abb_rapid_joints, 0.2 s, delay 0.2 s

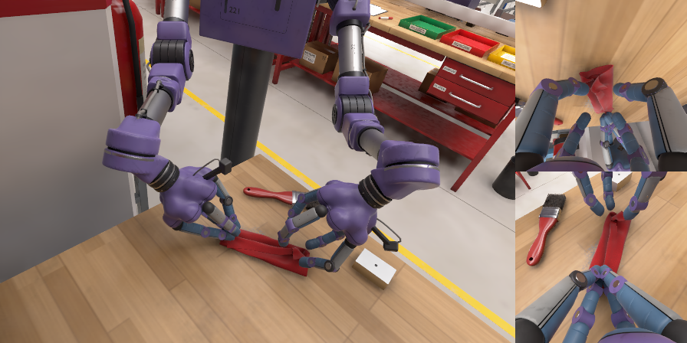R joints 52 -14 42 75 -116 87, 699 99 939, -14 69 -71, 79 -35 -50, 1, tips 0 -10 183, 9 -1 183, 3 10 184, -6 1 182. L joints 42 13 70 94 -137 -92, 706 252 961, 8 -49 -87, 87 45 -18, 64, tips 0 42 179, 42 0 179, 0 -42 179, -41 0 179. Camera 1151 152 1506, -76 -3 -65, -18 97 16
T_ROB_R: MoveAbsJ [52.2,-14.4,42.5,75.2,-116.0,87.3], vmax, fine, tool0;
T_ROB_R: g_MoveTo 0.9;
T_ROB_R: Set_thumb [0.0,-10.2,182.7];
T_ROB_R: Set_index [9.0,-1.4,183.3];
T_ROB_R: Set_middle [3.4,10.3,183.6];
T_ROB_R: Set_ring [-6.5,1.3,182.3];
T_ROB_L: MoveAbsJ [42.0,13.5,70.1,94.1,-137.0,-92.3], vmax, fine, tool0;
T_ROB_L: g_MoveTo 64.4;
T_ROB_L: Set_thumb [0.0,42.2,178.8];
T_ROB_L: Set_index [42.1,0.4,178.6];
T_ROB_L: Set_middle [-0.2,-41.8,179.1];
T_ROB_L: Set_ring [-41.5,0.0,178.8];

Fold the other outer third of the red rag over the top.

T_ROB_R: g_MoveTo 0.0;
T_ROB_R: Set_thumb [0.0,24.4,159.4];
T_ROB_R: Set_index [-38.7,0.2,148.9];
T_ROB_R: Set_middle [0.1,-37.0,148.4];
T_ROB_R: Set_ring [39.2,-0.5,149.3];
T_ROB_L: MoveAbsJ [43.2,13.4,69.6,94.9,-138.1,-91.1], vmax, fine, tool0;
T_ROB_L: g_MoveTo 64.8;
T_ROB_L: Set_thumb [0.0,42.4,178.8];
T_ROB_L: Set_index [43.1,0.0,178.4];
T_ROB_L: Set_middle [0.3,-41.3,178.9];
T_ROB_L: Set_ring [-41.5,-0.3,178.6];
